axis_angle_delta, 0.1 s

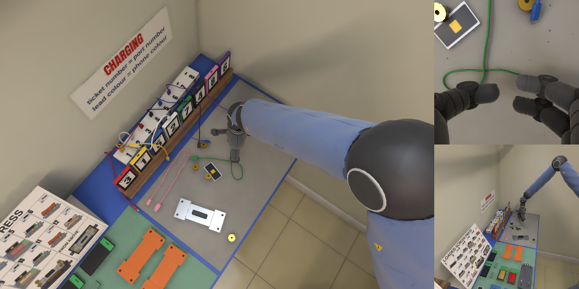R 287 -961 882, 1 0 -100, -21 -98 0, 17, tips 0 -20 159, 15 19 160, -15 19 160. Base. Camera 428 -609 1880, -8 -35 -94, -98 19 1

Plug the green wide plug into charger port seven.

position: 1.5 2.0 0.0; rotation: 0.03 0.04 1.00 1.5; gripper: 1.7; thumb: 0.0 0.0 0.0; index: 0.0 0.0 0.0; middle: 0.0 0.0 0.0
base: 0.0 0.0 0.0
